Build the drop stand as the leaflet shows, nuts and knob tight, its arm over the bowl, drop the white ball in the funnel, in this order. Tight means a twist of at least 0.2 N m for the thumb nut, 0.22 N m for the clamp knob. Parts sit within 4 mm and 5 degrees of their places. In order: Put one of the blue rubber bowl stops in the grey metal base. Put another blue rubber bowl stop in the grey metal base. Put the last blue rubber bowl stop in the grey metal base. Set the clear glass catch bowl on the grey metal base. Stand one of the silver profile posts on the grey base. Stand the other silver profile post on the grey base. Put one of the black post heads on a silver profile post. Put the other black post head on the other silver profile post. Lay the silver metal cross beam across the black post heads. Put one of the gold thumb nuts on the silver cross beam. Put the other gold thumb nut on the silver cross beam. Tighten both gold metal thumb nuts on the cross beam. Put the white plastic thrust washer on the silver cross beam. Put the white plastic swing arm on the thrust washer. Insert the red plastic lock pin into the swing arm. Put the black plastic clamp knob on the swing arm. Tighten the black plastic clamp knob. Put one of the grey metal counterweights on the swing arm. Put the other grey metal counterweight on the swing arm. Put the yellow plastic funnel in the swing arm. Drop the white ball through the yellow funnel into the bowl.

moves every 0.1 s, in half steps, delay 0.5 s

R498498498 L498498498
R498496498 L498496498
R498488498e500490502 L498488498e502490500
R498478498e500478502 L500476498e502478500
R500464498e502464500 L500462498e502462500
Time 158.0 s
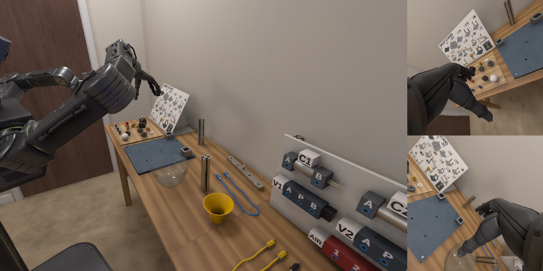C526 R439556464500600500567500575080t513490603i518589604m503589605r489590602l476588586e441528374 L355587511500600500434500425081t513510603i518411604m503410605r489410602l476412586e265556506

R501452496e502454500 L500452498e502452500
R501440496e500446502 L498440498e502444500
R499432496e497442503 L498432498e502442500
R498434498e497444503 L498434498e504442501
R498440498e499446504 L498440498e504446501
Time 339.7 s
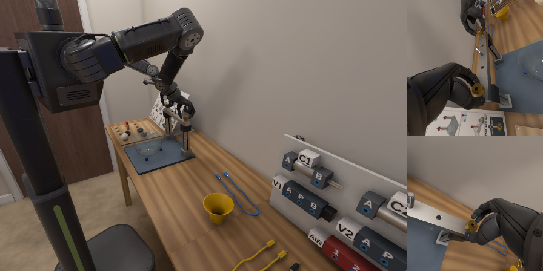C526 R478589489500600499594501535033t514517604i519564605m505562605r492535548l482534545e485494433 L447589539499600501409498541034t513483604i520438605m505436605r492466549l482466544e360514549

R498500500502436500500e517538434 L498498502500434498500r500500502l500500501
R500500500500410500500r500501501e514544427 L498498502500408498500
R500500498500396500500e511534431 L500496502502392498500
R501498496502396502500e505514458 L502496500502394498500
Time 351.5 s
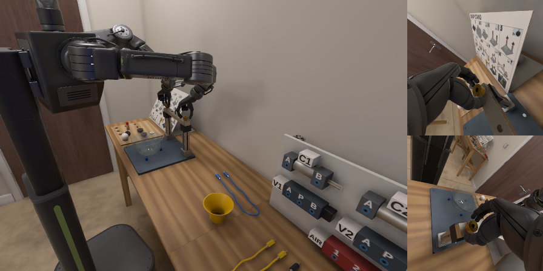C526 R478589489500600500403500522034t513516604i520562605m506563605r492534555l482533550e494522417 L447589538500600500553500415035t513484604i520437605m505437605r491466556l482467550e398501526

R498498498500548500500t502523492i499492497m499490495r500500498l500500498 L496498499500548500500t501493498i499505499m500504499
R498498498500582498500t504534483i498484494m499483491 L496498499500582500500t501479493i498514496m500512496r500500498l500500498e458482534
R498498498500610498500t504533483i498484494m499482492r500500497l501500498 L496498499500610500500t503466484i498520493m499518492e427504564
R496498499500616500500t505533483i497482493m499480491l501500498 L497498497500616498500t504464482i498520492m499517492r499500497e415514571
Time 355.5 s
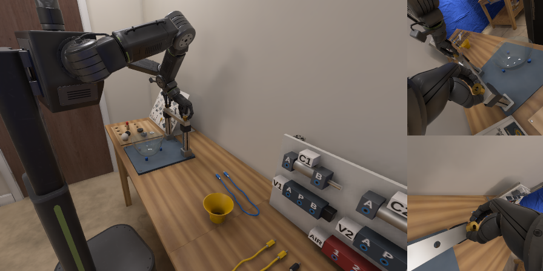C526 R478589490500600500596500471022t511521605i520554604m504557605r492536547l482535543e476494447 L447590539500600501452499588022t511477604i520442605m505444606r491464547l482465543e371524545

R498498498502434498500r500500502e540544419 L498496498498438498500e561392462
R498498498504448501500l501499503e529536435 L493496496498452500500t500500501r500500502e529448480
R496498499502454500500r500500502e523532444 L493496496498458500500e491508504
R496498501502458500500l500500501e517528449 L495498497498458498500r500500502e467546521
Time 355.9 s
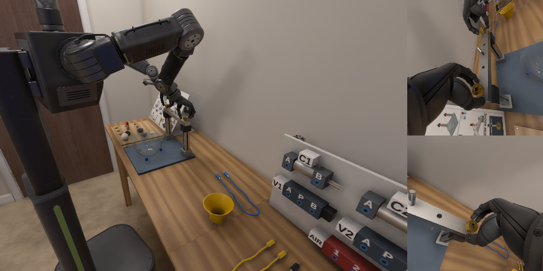C526 R478589490499600499593501538033t511516604i520561605m505563605r492534550l481534545e484494435 L447590539499600501407499537035t512483604i520436605m505436605r491466550l482467545e360514548

R496498501502458500500r500500502e514526454 L498500500500458498500e467558521
R498498500502448500500e514530446 L500500502500446498500r500500502e469570520
R500500498500420500500e515534430 L500498500500420500500l500500501
R501500496500400500500e511532433 L498496500500400498500
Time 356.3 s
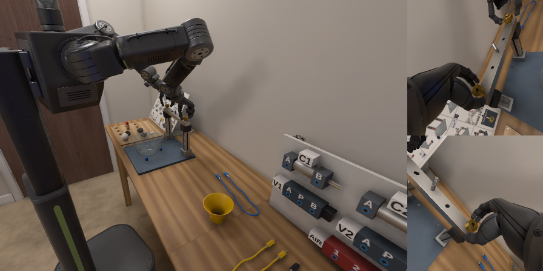C526 R478589489500600500572500569034t512516605i520562605m505563605r492534553l482533549e492501421 L447589538499600500400499503035t512484604i520437605m506437605r492466553l482467549e368497544

R501498496502402500500 L498496500502402498500
R500498498504418501500 L498498498502418498500
R498496500503430503500e491448525 L498498500502430500500
R500496502502436500500e488444538 L498500500500436500500e550504486
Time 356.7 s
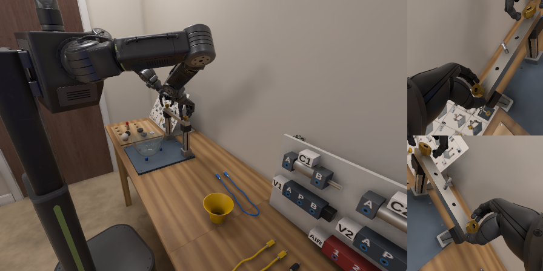C526 R478589490500600499552501585034t512516605i520562605m505563605r492534555l482533550e494505413 L447590538500600500403499476034t512484605i520437605m506437605r492466555l482467549e362504547

R501496504502440498500 L496500499500438500500
R502498502502440498500e499498512 L498500498500440500500e554494479
R498498500502440500500e513584470 L499498496502440500500e559484476
R496498499502438502500 L499498496502440500500e562472471
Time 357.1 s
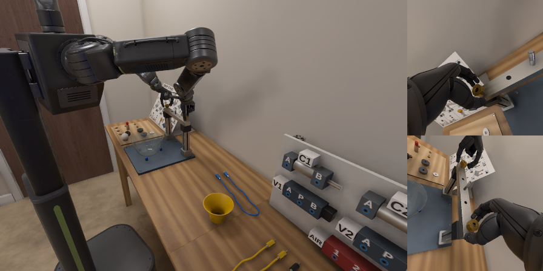C526 R478590489500600499507501600034t512516605i520562605m505563605r492534555l482533550e495507404 L447589538500600500424500435034t512484605i520437605m506437605r492466555l482467550e364512547

R499498496500428502500 L498498498502428502500e577462457
R503498495500404500500 L498498498500404502500e595452439
R498498498502382500500 L498498500500384502500e609454422
R496498501502368500500 L498498502500370500500e610460409
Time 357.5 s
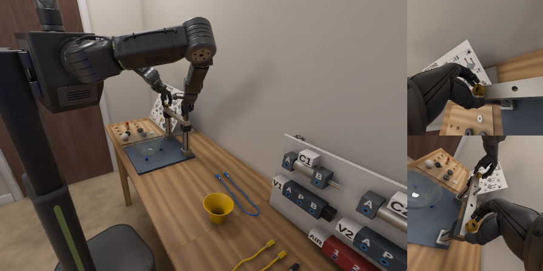C526 R478590489501600499468501595034t512516605i520562605m505563605r492534555l482533550e494501408 L447589539501600499456500410034t512484605i520437605m506437605r492466555l482467550e371513545

R496496501502388502500 L500496500502388500500e590474417
R496496501502428502500 L500494498502428500500
hold
L497496497500490500500
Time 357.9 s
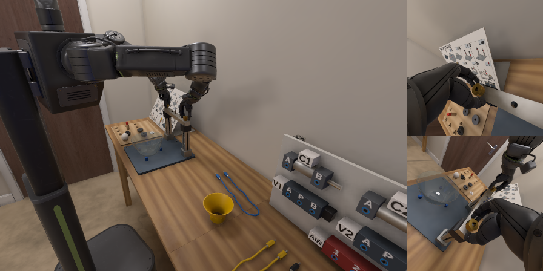C526 R479589489500600499437501578034t512516605i520562605m505563605r492534555l482533550e496515406 L447590538500600500490500400034t512484605i520437605m506437605r492466555l482467550e383508539

hold
R496500499
hold
hold
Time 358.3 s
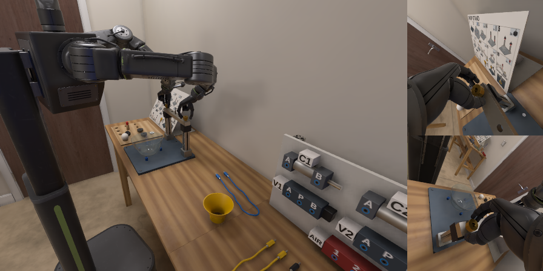C526 R479589490499600500403499526034t512516605i520562605m505563605r492534555l482533550e494522417 L447590538500600500551500414034t512484605i520437605m506437605r492466555l482467550e398502527

R498500500
hold
hold
Rt500503500i500498500m500497500 L496498499500502500500t500496500i500503500m500503500
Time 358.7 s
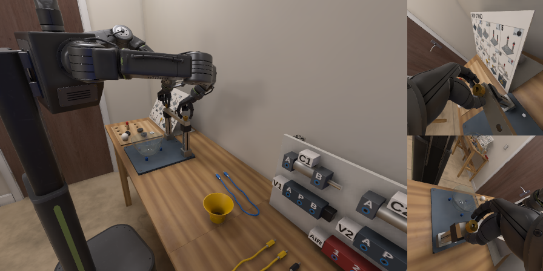C526 R478589489499600500402499521034t512516605i520562605m505563605r492534555l482533550e494522418 L447589538500600500555500416034t512484605i520437605m506437605r492466555l482467550e399502526

R496500499500504498500t500509500i500493500m500492500 L496500501500504500500t500494500i500509500m500509500
R496500499500508498500t500507500m500494500 L496500501500510500500t500494500i500511500m500511500
R496498499500516500500t501511497i500496499m500495498r500500499l500500499 L496500499500516500500t500494500i500506500m500505500
R496498499500530500500t500499500i500499500m500498500r500500501l501500500 L496500499500530500500t500499500m500502500
R496498499500550500500t500503499i500499500m500498500e507488467 L496500499500548500500t501484495i498507497m499506497r500500499l501500499e486478507
R498498500500582500500t502518495i499491498m499491497r500500499l500500499 L496500499500582500500t503471488i497514495m499513494r500500497l501500498e463482531
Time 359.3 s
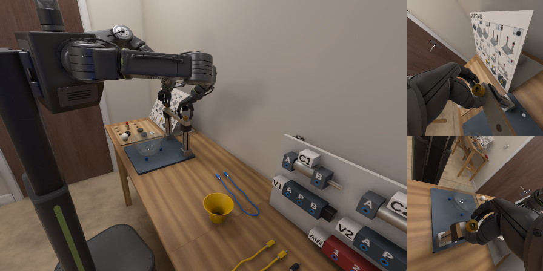C526 R479589489499600500402499521031t513517605i520561605m505561605r492534555l482533550e494522418 L447589538500600500554500416031t512482605i520439606m506439605r492466555l482467550e399502526

R498498498500610500500t504532486i498484495m499485493r500500497l500500498 L496498499500610500500t504464482i497518492m499516491e429500560
R498498500500618500500t506535482i498482493m499481491 L496498499500618500500t503468485i498518493m499514493l501500498e412514573
R496496501500612500500t506534482i497482493m499480491r500500498l501500498 L496498499500612498500t503465482i498521491m499516492r500500498l501500498e411522569
R496496501502600500500r500500498l501500498 L498496500498600498500t503466483r500500498e411524560
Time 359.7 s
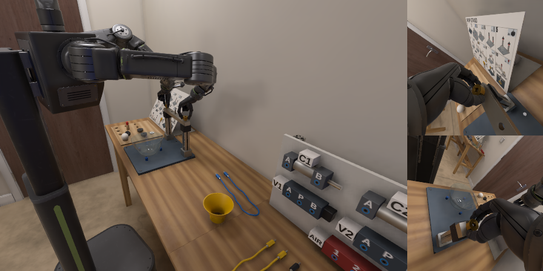C526 R478590490500600500405500532021t512523604i520557605m506557605r492534555l482533550e494522416 L447590538500600500544500410021t513479605i520446606m506446606r492466555l482467550e398501526

R496496499502588500500r500500498e489410520 L498496500498588498500t502468484i495519492m500514493r500500498l500500498e415534553
R493496496502576502500t504534482m502482491r500500498l500500498e494452511 L498496500498578498500t504473488i492515494m500511495r500500498l500500498e416538547
R493498496502570502500e503512484 L498496500500572498500t506479491i492513495m500508496r500500498e424542539
R495498497502568500500t501533482i499481493r500500498l500500498e509552469 L498496500500568498500t506482493i495514495m500507497r500500498l500500498e430534532
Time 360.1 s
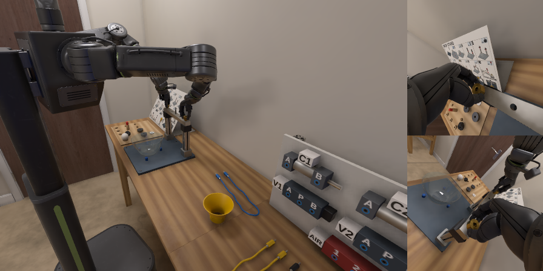C526 R479590489501600499432501573016t512526604i520555605m505556605r492534553l482533548e496516407 L447590538499600500497500400017t514475604i520446605m505447604r492466553l482467548e389499533

R498498498502582498500 L498496498500580498500t504483493m501506497r500499498
R502498500502606498500 L497498497500604500500t502489497i496515496m501502499l500499498e434510520
R502496502502616498500t501533483i499483494r500501498l500501499 L496498499500614500500t501488496i496516495e446504515
R502496502502608498500 L498496500500606500500t501482494i496518494m501504498r500499499
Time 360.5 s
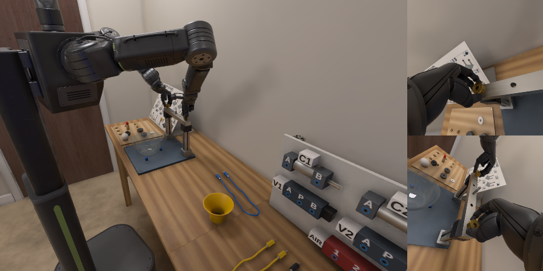C526 R478590489500600499482501598015t515526604i518555605m500553604r492534551l483533546e495503407 L447590538500600500443500418013t511473603i523445605m504449604r492466550l482467545e376504542

R500496502502592498500t500532484m504484492e494520556 L498498500498590498500t501478492i497519493m501505498l500499500e501472496
R500496500500580498500t500531485i498485494r499501499l500501499 L500496502500578498500t501474488i497522491m501508496e509480496
R500498498500578498500t500529486i498486495m504484492e488494571 L502496500500574498500t501473488r499499499l500499500e507494497
R498498498498582498500t502528487i497487495m502484492e484478584 L502496500502580498500t502472488i495523491m500510496e481570510
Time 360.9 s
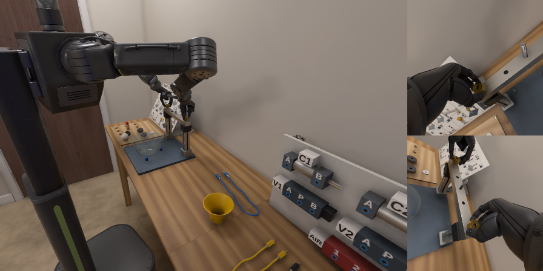C526 R478590489499600499521502598015t514526604i519554605m500553604r492533549l482533544e496513403 L447590538499600500415499447015t514474603i521443606m504450604r492466548l482467544e365508547

R496498499498588500500t503527489i497488496m500483493r500501500e473446603 L498496498500586498500t503474488
R496498499498596500500t506525489i497490496m498484493e454416625 L496496499498598498500t504477491i493518494m499508497
R498498498498614500500t507523491i498491497m499485494e433398639 L494496499498616498500t506480493i491516495m500506498
R503498497498630498500t508526489i498490496m500484493e413406643 L497496497498632498500t506485495i492514495m500504498
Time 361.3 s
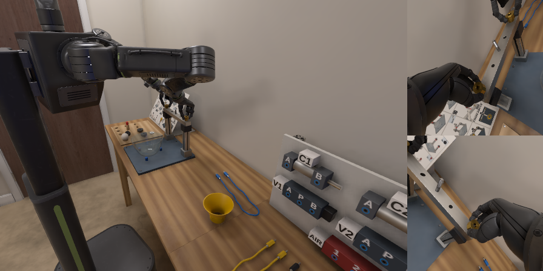C526 R478590490499600500574500568015t510526604i520553605m503556605r492535547l482534543e496518410 L447590538499600500400499505014t513473604i523445605m505450604r492465547l482465543e361505547

R503496495498644498500t507530486i498487495m500482492e408430629 L499498496498644500500t505490497i495513496m501502499
R503496497498630498500t507531485i498486495e419456601 L499498494498630500500t501493499i497512497m501500500e617526454
R501496496498588498500t506533484 L497498493498588500500t499494498
Lt498491497i497515495m500501499
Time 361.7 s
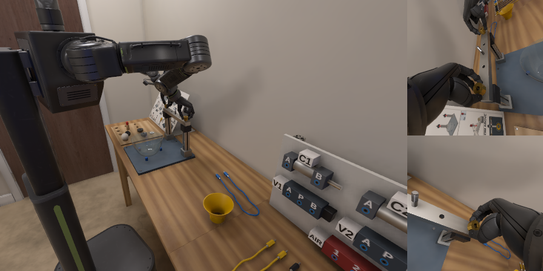C526 R478590490499600501597501524016t508526603i519552604m504556605r492536547l482535543e492511425 L447590539499600501414499551013t510473604i524446606m505450604r491464547l482465543e359516549

R497496495500516500500
Rt506531485i498488495 L495496497502504500500t499490497i497518494m501502499
Rt506530486m499484493 Lt501484495i496521493m501505498
Lt502480492i496523492m501507497
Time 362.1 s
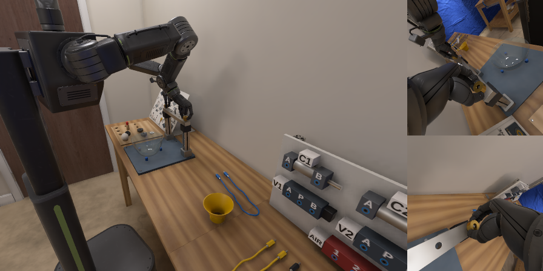C526 R478590490500600501588500452016t510525604i520552604m505555605r492536547l482535543e479498445 L447590539500600500472500596015t515473604i521442607m505450605r491464547l482465543e373525544

R498498498500498502500t505526489i498490496m500487494 Lt502482494i496519494m500506498
R499498496500488502500t502511497i499496499m501494498 L496498499502490500500t501493498i498508498m500502499
R499498496500476500500t499500500i500501500m501500500 L496498499502476500500t500501500i499499500m500499500
R498498498500442500500t499499500m500501500e505482487 L496498499502444500500i500498500m500498500
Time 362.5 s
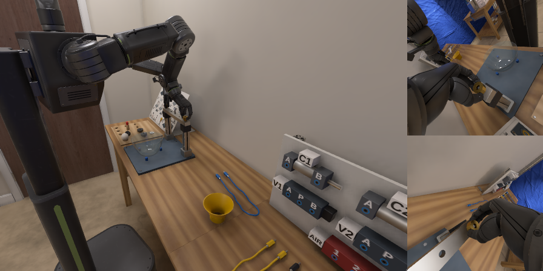C526 R478590490500600500581500442016t510525604i520552604m505555605r492536547l482535543e476497449 L447590538500600499483501599015t513473604i521443606m504450604r491464547l482465543e377526542

R498498498500408500500t499500500i500502500m500502500 L496498499502408500500t501502500i500498500m500498500
R498498498500380500500t499500499i500502500m500503500e532478450 L496500499502380500500t501502500i500498500m500498500e408468535
R497500495500368502500t499497499i500505500m500505500e554498422 L497498497500368498500t501505500i500496499m500495500
R495500495500374502500t500494499i500507500m500507500r500499504l501498502e568522404 L499498496498374498500t501508500i499495498m500490499r500500501l500500502
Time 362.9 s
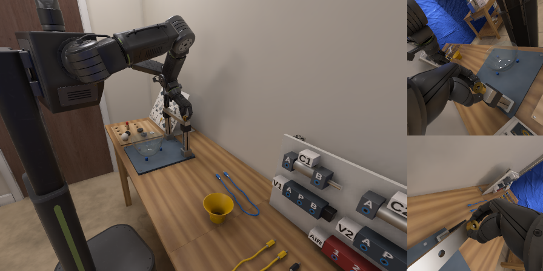C526 R478590490500600500582500442017t511524604i519553604m505555605r492536547l482535543e476497449 L447590538500600499483501598014t512474604i521444606m505450605r491464547l482465543e377526542

R497500495500388500500t502494500i500506501m500504500r500499503l500499504e570540397 L502496492499388496500i499497499m501490499r500502505l500502504
R499500496502400500500t502497501r500499506e565552391 L504496493499402496500i499499500m501492500r500501504l501502505e521384488
R500498498502418500500r500499504l500500502e552550403 L502496492499420496500i499501500m500499500r500501506
R498498498502436500500t501501500i500501500r500499504l500500503e538542420 L495496495498440498500m500502501e566384459
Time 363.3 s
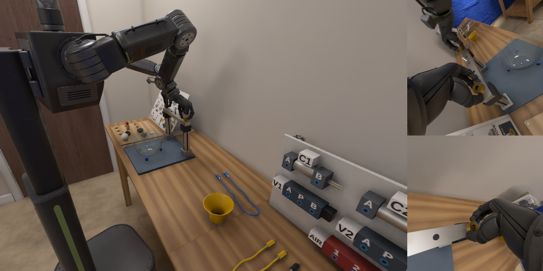C526 R478589490500600500599500489023t511521604i520555605m505558605r492536547l482535543e477493445 L447590539499600501437498578021t512477604i522440607m505446605r491464547l482465543e367523546

R498498498502450500500r500500502e526534438 L493496494496454499500r500501503l500500501
R498498498502456500500e520530445 L493496496498460500500l500500501
R498498500502460500500r500500501l500500501 L495498497498460500500r500500501l500500501
R498498502502462498500e514524456 L496498501500460498500e458564526
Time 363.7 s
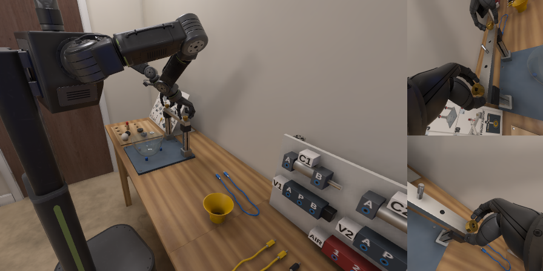C526 R478590490500600499587501549035t512515604i520562605m505563605r492534552l482533546e488497430 L447590539499600501403499525036t513484604i521436605m505435605r491465551l482467547e361510548

R496500499502462500500e511524459 L498498502500460498500e465564521
R498500498502446500500l501500501e512532447 L498498500500444498500l501500501
R499500496500416502500e513532433 L500498498500416500500
R499500496500398500500e510526437 L500498498502398500500
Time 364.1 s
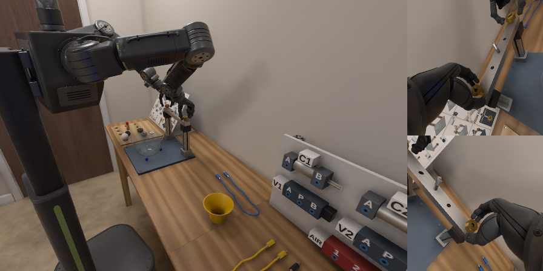C526 R478590489500600499571501570034t513516604i520563605m505563605r492534555l482533549e493503418 L447590538499600500400499501034t513484604i520437605m505437605r491466555l482467549e368496544

R500498498502400500500e504508462 L500496498502400498500
R500498498504412501500 L500498498502412498500
R500496502504422501500e494464517 L498498498502420498500e550516484
R501496504502424500500e497494512 L498500500500424500500e562502481
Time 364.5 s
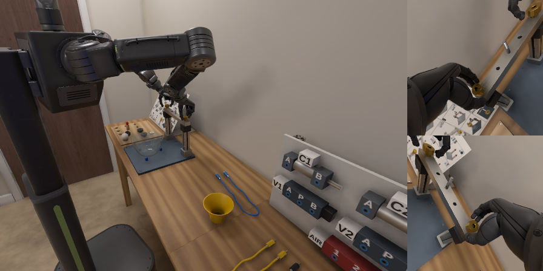C526 R478590490500600499548501588034t513516604i520563605m505563605r492534556l482533550e495507411 L447590538500600499404499472034t513484604i520437605m505437605r491466555l482467550e361506548

R501496504502424500500 L496500499500422500500e574482469
R498496502502420500500 L498498498500422500500e580466462
R497496497502410502500 L499498496502412502500e593456449
R497496497502392502500 L498498498502396502500e607450431
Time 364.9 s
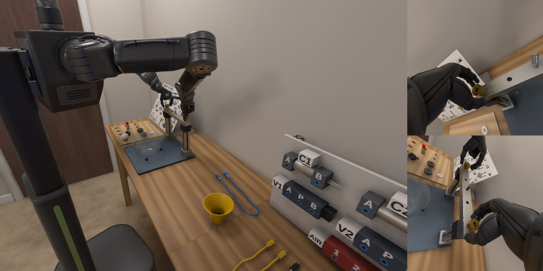C526 R478590489500600499495501600034t513516604i520563605m505563605r492534556l482533550e496509404 L447589538500600500432500426034t513484604i520437605m505437605r491466555l482467550e366512547

R497498497502376502500 L498496500502378502500e612456418
R494498501502366502500 L498496502500368502500e610462407
R494498501502382502500 L498494500500382500500e590474415
R493496503502422502500 L500494498500422500500
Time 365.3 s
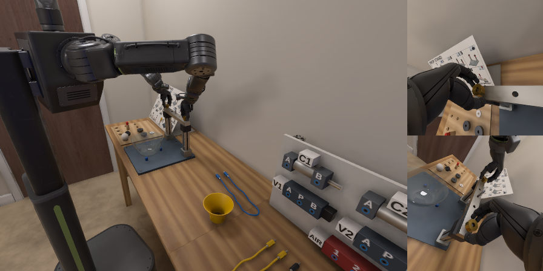C526 R478590490501600499460501592034t513516604i520563605m505563605r492534556l482533550e496511404 L447590539501600499465500406034t513484604i520437605m505437605r491466555l482467550e376511543

L498494498
hold
R497498497
hold
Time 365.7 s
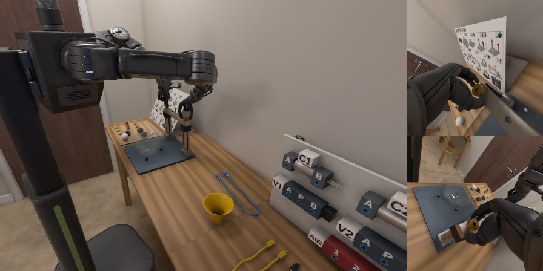C526 R479590489500600500409500541034t513516604i520563605m505563605r492534556l482533550e495520411 L447590538500600500535500406034t513484604i520437605m505437605r491466555l482467550e392503532

Rt500501500i500498500m500498500 Lt500499500i500501500m500503500
R498500500500502498500t500507500i500492500m500492500 Lt500493500i500507500m500508500
R498500500500504498500t500509500i500491500m500491500 L498500500500504500500t500489501i500511501m500511500
R498500500500508498500t501509499i500496499m500496499r500500499l500500499 L498500500500508500500t500490500i500509500m500506499
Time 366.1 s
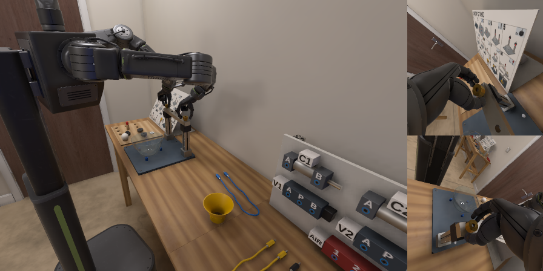C526 R478589490499600500401499517034t513516604i520563605m505563605r492534556l482533550e494522419 L447589538500600500557500418034t513484604i520437605m505437605r491466555l482467550e399501525

R498498498500514500500t502521494i499490497m500491496r500500498l500500498 L496500499500516500500t500499500m500501500
R498498500500530500500t504532486i498484494m499485493r500500497 L496500499500528500500t501488496i499506498m500507497r500500499l500500499
R498498500500546500500t504533483i498482493m499483492l500500498 L496500499500546500500t502475490i498512495m499514494r500500497l500500498
R498498500500576500500t505534483i497480493m499482492r500500498l500500498e512486445 L496500499500576500500t502473489i498513495m499514494e468480526
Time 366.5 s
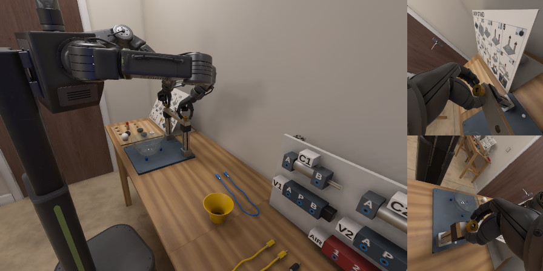C526 R478590489499600500402499518026t513519604i520558606m505558605r492534556l482533550e494522419 L447589538500600500557500418026t513481604i520441605m505442606r491466555l482467550e399501525

R497498497500604500500i497480492r500500498 L496500499500604500500t502473489i498514495m499514494l501500498e437498556
R497498497500620500500r500500498l501501498 L496498499500620500500t502472488i497515495m500515494r500500498l501500498e417506570
R496500499500624500500r500500498 L498498500500622498500t502469486i497517494m500516493r500500498e406516574
R496498501502614500500 L498498500500614498500t503467484i497518493m500518492r500500498l500500498e405526567
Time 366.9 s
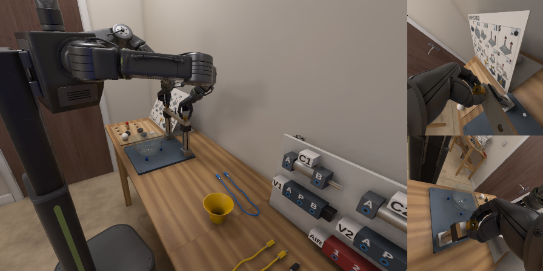C526 R478590490500600500404500528017t512526604i520555605m505555604r492534553l482533548e494522417 L447590538500600500548500413019t513477604i520446606m505446605r491466555l482467549e399501525

R496498499502600500500t507532483i497481493r500500498l500500498e497434497 L498498498500600498500m500517491r500500498l500500498e404538563
R495498497502586502500e500476492 L498498500500590498500t502470486i496516494m499516492r500500498e406548555
R495500497502586502500t506531485i497482494m499484493r500501498 L498498500498588498500t501474489i495514495m498514494r500499498l500499498e410546546
R497500497502602500500l500501499 L498498500498602500500t501477491i496512496m498512495r500499498e407540539
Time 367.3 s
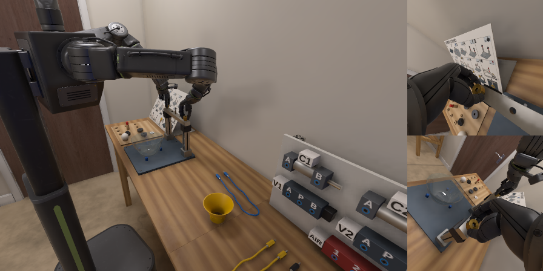C526 R479590489501600499433501574016t511526604i520555605m505554605r492534551l482534546e496518407 L447590538499600500495500400017t514476604i520446605m505447605r491466552l482467547e391499532

R498498500502618498500t506530485i496483493m500485493 L496498499500616500500t501479492i497512496m501511495e418526529
R500498502503626497500t506528487i496483494m500486494r499501499 L496500499500622500500i498512496r500499499l500499499e430518521
R502498502503622497500t506527488i496484494m500487494 L494500501498620498500t500480493r500499499e461498510
R500498502502610498500 L498500502498608498500t500479492e489492502
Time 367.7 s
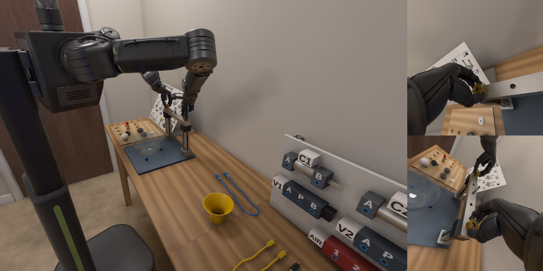C526 R478590489500600499483501599016t512526604i521555605m505554605r492534549l482534544e496508404 L447590538500600500442500419016t514475604i521447605m505447605r492466549l482467545e376504542

R500498500502596498500t506526488r500501499e490506576 L501498504499594496500t501477491r500499499e489518504
R498498500500586498500e485480585 L503498503499582496500t501475490i498513495m500512494e480562506
R498500500498588500500e477446605 L502498502498586498500t501474490i498514495e482562508
R496500499496604499500t505530486i498483493m499487494e454406637 L498500502498602500500m500513494e505604497
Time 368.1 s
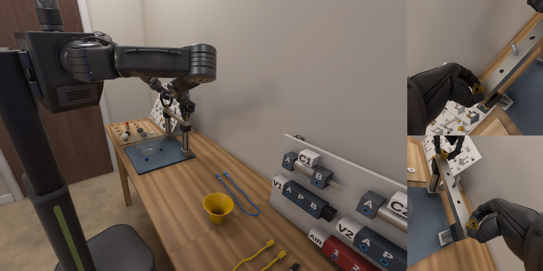C526 R478590489499600499537502593016t512526604i521555605m505554605r492535548l482535543e496516403 L447590538498600500408499461017t514476604i520446605m504447605r492465548l482465543e363508548

R498500498496620499500t505532485i498482493m499486494e432386653 L498498500498620500500t501474489
R500498498497632497500t505533484i497481493e413394653 L497500497497632497500
R502496498497630497500e413424626 L497498497497630497500
R500496498497614497500e426456596 L499498496497612497500
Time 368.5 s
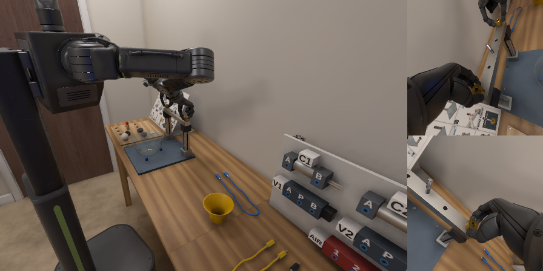C526 R478590489499600501581500558016t513525604i520555605m505554604r491536547l482535543e495519413 L447590538499600501401499517017t513476604i520446605m505447605r492464547l482465543e359510549

R500498498498594500500e442476567 L499498496498592500500e592504463
R499498496498580500500t504531485m501488494e454488551 L499500494500580500500e593476461
R498498498498562500500 L499498496502562500500e586454464
R498498498498540500500t503530486i499482493 L498498498504538501500t502475490
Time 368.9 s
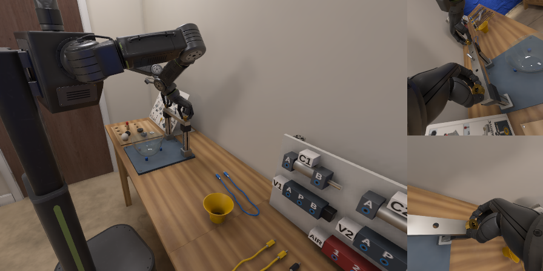C526 R478590490499600501600501491016t513525604i520555605m504552604r491536547l482535543e487503435 L447590539499600501436499577016t513476604i521447605m505447605r492464547l482465543e362525547

R498498498
L498498500502506500500t501483494i497510497m500510496
Rt503529487m500488495
hold
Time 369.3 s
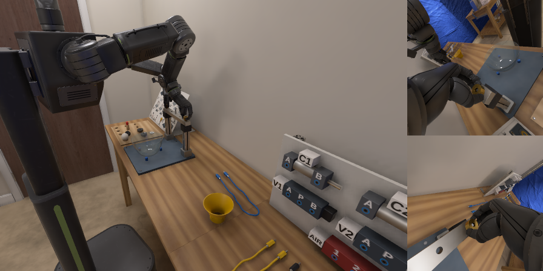C526 R478590490500600501581500441016t514525604i519555605m504552604r491536547l482535543e476497448 L447590538500600499485501599016t512475604i521447605m505447605r492464547l482465543e376527542

Rt503528488i497483494m500489495
R498498498500498500500t502522492i497487496m500492496 L498498498502498500500t501486496i498508497m500508497
R500498498500488500500t501508498i499496499m500497499e496494501 L498498498500488500500t500495499i499503499m500503499
R500500498500472500500t500499500i500501500m500501500 L498498498500472500500t500501500i500499500m500499500
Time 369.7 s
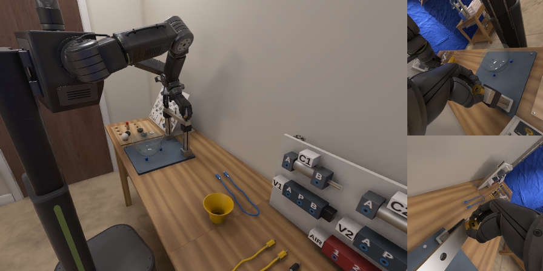C526 R478590490500600500573500432016t513525604i521555605m504553605r491536547l482535543e474497451 L447590538500600500496500600017t512476604i521447605m505446605r492464547l482465543e383522539

R500500498502436500500i501501500 L496500499500436500500i500498500m500498500
R499500496500402500500t499499500i500502500m500502500 L496500499502402500500t501501500i500498500m500498500
R498498498500378500500t499499500i500502500m500503500e529474453 L496498499500376500500t501502500i500498500m500498500
R497498497500366500500t499495500i500505500m500507500r500499501l500499501e545486434 L498496498500364498500t501505500i500494500m500495500r500501501l500500501
R497498497500364500500t499493500i500506500m501509500r500498503l500500502e572516403 L498496498498362498500t500506500i500493500m500493499
